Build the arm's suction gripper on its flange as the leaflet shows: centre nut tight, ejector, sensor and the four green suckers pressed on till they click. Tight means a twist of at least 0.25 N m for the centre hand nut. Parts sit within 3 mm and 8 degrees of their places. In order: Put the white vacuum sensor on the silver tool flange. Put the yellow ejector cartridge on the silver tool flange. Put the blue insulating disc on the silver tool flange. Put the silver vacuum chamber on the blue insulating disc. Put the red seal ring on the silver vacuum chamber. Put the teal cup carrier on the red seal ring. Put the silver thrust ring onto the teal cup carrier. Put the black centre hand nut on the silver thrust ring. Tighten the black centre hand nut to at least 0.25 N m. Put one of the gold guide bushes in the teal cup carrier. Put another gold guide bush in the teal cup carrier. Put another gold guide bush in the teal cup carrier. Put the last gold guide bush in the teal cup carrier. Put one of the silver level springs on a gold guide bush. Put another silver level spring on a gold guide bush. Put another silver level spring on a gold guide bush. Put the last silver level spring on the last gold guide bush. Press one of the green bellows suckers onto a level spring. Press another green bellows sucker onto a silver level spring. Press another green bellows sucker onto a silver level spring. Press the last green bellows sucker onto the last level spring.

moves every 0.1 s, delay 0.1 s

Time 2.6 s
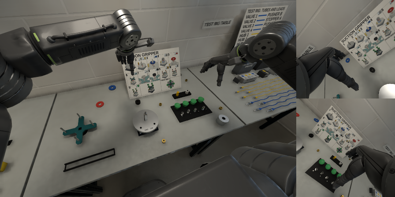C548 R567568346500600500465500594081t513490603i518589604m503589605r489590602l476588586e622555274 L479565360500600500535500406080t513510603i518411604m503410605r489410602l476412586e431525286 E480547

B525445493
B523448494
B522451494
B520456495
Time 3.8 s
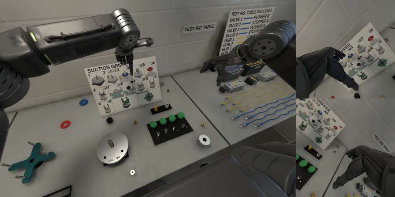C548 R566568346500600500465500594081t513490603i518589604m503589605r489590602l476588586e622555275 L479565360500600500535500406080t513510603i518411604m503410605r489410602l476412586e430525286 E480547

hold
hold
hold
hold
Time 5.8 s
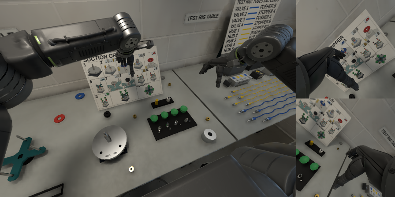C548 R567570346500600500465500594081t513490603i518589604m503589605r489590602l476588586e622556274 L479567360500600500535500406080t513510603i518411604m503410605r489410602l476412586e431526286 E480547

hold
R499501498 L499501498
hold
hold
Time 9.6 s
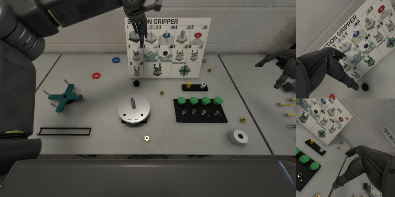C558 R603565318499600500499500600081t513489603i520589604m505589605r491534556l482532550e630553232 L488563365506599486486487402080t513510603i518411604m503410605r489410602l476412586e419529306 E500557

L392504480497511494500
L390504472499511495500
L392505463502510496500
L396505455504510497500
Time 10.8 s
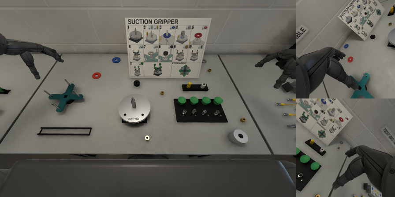C558 R603565319500600500499500600081t513489603i520589604m505589605r491534556l482532550e630553233 L407567324504600498459500409080t513510603i518411604m503410605r489410602l476412586e371545238 E500557

L480500469502502504500
L487500478502502503500
L493500487
hold
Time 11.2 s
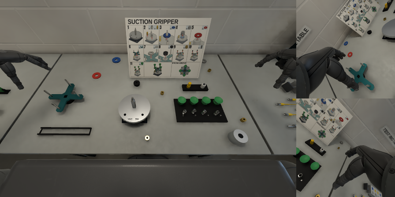C558 R603565319500600500500500600081t513489603i520589604m505589605r491534556l482532550e630553233 L402567316500600500457500410080t513510603i518411604m503410605r489410602l476412586e372546228 E500557

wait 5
L500499498
hold
hold
hold
hold
R500500499
R500501499500499501500
R501503499499498501500
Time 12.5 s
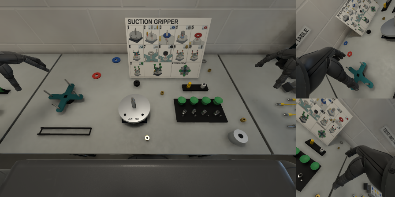C558 R603565319500600500499500600081t513489603i520589604m505589605r491534556l482532550e630553233 L401567315500600500457500410080t513510603i518411604m503410605r489410602l476412586e372546227 E500557

R501505500499497502500
R501507500498496503500e499506503
R501509501498494504500e499510504
R500510501498493504500e499512504
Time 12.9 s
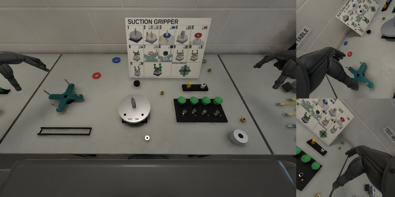C558 R603567319497600498496502600081t513489603i520589604m505589605r491534556l482532550e630554233 L401567315500600500457500410080t513510603i518411604m503410605r489410602l476412586e372546227 E500557

R498512502498491505500e499512505
R496513504498489506500e499513507
R494514506498488506500e498517512 L500499499
R492515507498486507500e498516513
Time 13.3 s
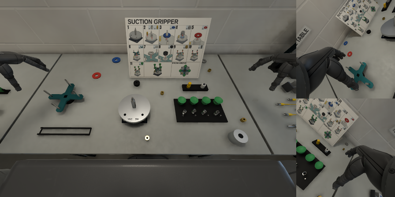C558 R603571320492600495485504599081t513489603i520589604m505589605r491534556l482532550e630558235 L401567315500600500457500410080t513510603i518411604m503410605r489410602l476412586e372546227 E500557

R489515509498484507500e497518517
R486515511499482507500e497516519
R482514513500481507500e496515522
R479513515501479507500e496513524
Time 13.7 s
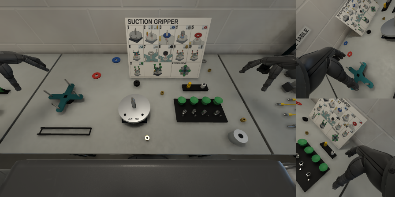C558 R599576323485598491468504595081t513489603i520589604m505589605r491534556l482532550e629563241 L401567315500600500457500410080t513510603i518411604m503410605r489410602l476412586e372546227 E500557

R476511517502478507500e495511527
R474509518503477506500e494509531
R472506519504476505500e494505532
R471504519505476504500e494500533
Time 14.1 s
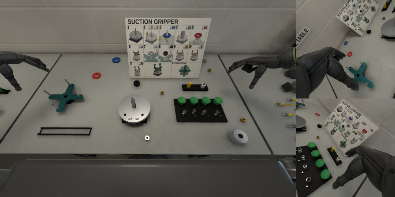C558 R591580329481597488445500584081t513489603i520589604m505589605r491534556l482532550e627566250 L401567315500600500457500410080t513510603i518411604m503410605r489410602l476412586e372546227 E500557

R472501519505476502500e494496533
R473499518505477501500e493492534
R475497518506478500500e494487530
R478495517506479499500e494483529
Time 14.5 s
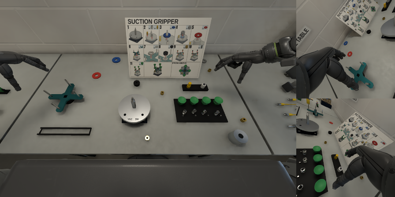C558 R582580335482598488425495566081t513489603i520589604m505589605r491534556l482532550e625564261 L402567315500600500457500410080t513510603i518411604m503410605r489410602l476412586e372546227 E500557

R482493516506480498500e494480527
R486491514506482496500e494478525
R489490513506484496500e495476520
R493490512506486495500e495475518
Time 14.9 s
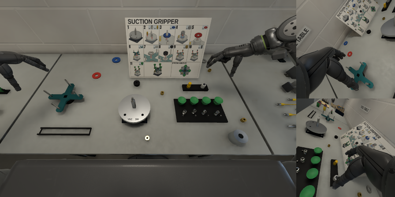C558 R576578341487599490412493547081t513489603i520589604m505589605r491534556l482532550e623558269 L402567315500600500457500410080t513510603i518411604m503410605r489410602l476412586e372546227 E500557

R497489510506488495500e496475514
R500489509506489495500e496476513
R502489508505491495500e497478510
R503490507504493495500e497481508
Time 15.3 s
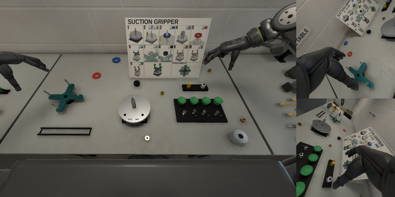C558 R575575345494600495406496534081t513489603i520589604m505589605r491534556l482532550e622550273 L402567315500600500457500410080t513510603i518411604m503410605r489410602l476412586e372546227 E500557

R504491505504495496500e497482505 Le501497500
R504492504503496496500e498485502
R504494502503497497500e499488501
R503495501
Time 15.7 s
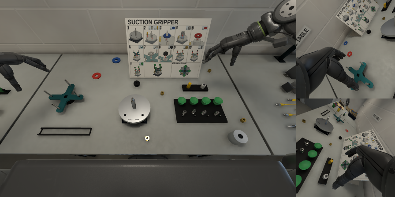C558 R576573347499600499404499528081t513489603i520589604m505589605r491534556l482532550e621545275 L402567315500600500457500410080t513510603i518411604m503410605r489410602l476412586e372546226 E500557

R502497500501499499500
hold
hold
hold
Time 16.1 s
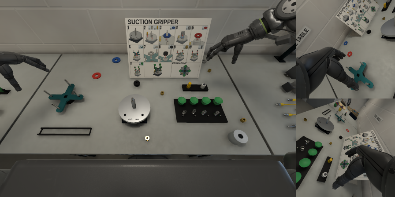C558 R577572347500600500404500527081t513489603i520589604m505589605r491534556l482532550e621544275 L401567315500600500457500410080t513510603i518411604m503410605r489410602l476412586e372546226 E500557

hold
hold
R500499498
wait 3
R500512499t500503501i500494501m500497500e501500497
R501527499t500509501i500488501m500491500e502502496
R501544499500499500500t500512501i500486501m500488500e502507497
R501555499t500512500i500488500m500488500
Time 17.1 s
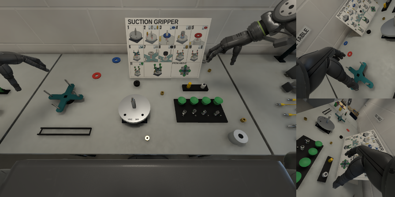C558 R577577347500600500404500527074t513495605i520580606m505584605r491534556l482532550e622544274 L402567315500600500457500410080t513510603i518411604m503410605r489410602l476412586e372546226 E500557

R501562499t500511500i500489500m500488500
R501563498t500512500i500490500m500488500
R500555498t500507500i500496500m500493500
R500544498t500505500i500497500m500495500
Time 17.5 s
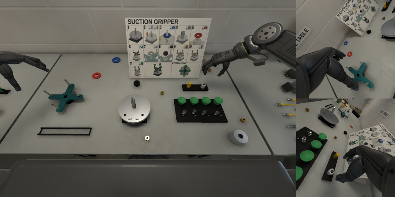C558 R577596347500600500403500526046t513509605i520566606m505569605r491534556l482532550e622550273 L401567315500600500457500410080t513510603i518411604m503410605r489410602l476412586e372546226 E500557

R500529499i500498500m500499500
R500518499t501513499i500492499m500494499r500500498l500501499
R500510499t500501500i500499500m500499500r500500499l500501500
R500505499t500510498i500496499m500494499r500500499l500500499
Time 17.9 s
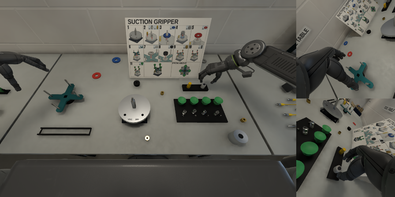C558 R577606347500600500403500526033t513517604i520561605m505564605r491534555l482533549e621553274 L402567315500600500457500410080t513510603i518411604m503410605r489410602l476412586e372546226 E500557

Rt499496500i500504500m500501500r500500501l501500501
hold
hold
hold
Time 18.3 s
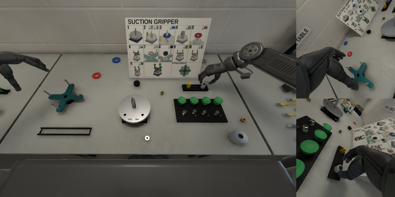C558 R577607347500600500403500526036t512516604i520564605m505564605r491534556l482533550e621553274 L401567315500600500457500410080t513510603i518411604m503410605r489410602l476412586e372546226 E500557

hold
R501507499
R501515499500500501500
R501518499
R501517500
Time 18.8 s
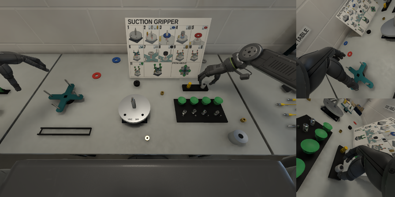C558 R577610347500600500403500526038t512515604i520565605m505564605r491534556l482533550e621554274 L402567315500600500457500410080t513510603i518411604m503410605r489410602l476412586e372546226 E500557

hold
R500505499
hold
hold
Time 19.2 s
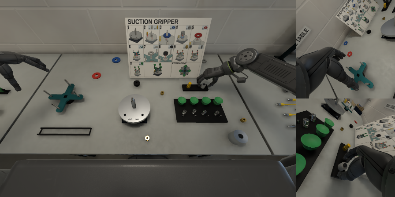C558 R577614347499600500403499526038t512515604i520565605m505564605r491534556l482533550e621555274 L402567315500600500457500410080t513510603i518411604m503410605r489410602l476412586e372546226 E500557

R500500499
hold
Rt500505500i500496500m500496500
hold
Rt500505500i500495500m500496500
Rt500504500i500496500m500496500
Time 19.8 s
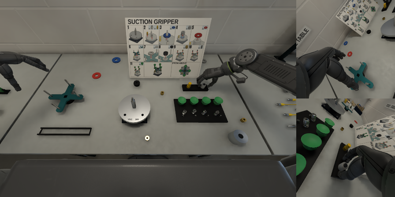C558 R577614347499600500403499526030t512518604i520561605m505561605r491534556l482533550e621555274 L401567315500600500457500410080t513510603i518411604m503410605r489410602l476412586e372546226 E500557

Rt500504500i500496500m500496500
Ri500496500m500496500
Rt500504500i500496500m500496500
Rt500504500i500496500m500496500
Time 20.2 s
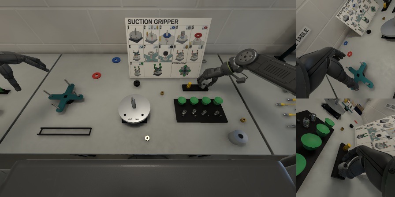C558 R577614347499600500403499526022t512522604i520556605m505556605r491534556l482533550e621555274 L402567315500600500457500410080t513510603i518411604m503410605r489410602l476412586e372546226 E500557

Ri500496500m500496500
Rt500499500i500496500m500501500
Ri500495500m500501500
Rt500502500i500499500m500499500
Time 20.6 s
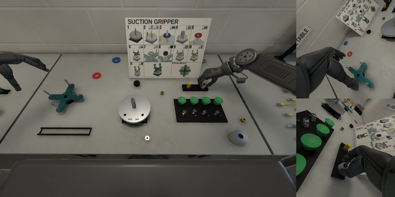C558 R577614347499600500403499526018t512523605i520552605m505555605r491534556l482533550e621555274 L402567315500600500457500410080t513510603i518411604m503410605r489410602l476412586e372546226 E500557

R500497499t501508498i499498499m500496499r500500499l500500499
R500494499r500500497l500500498
R498487498
R494480495500499500500i500496499m500496499l500500498
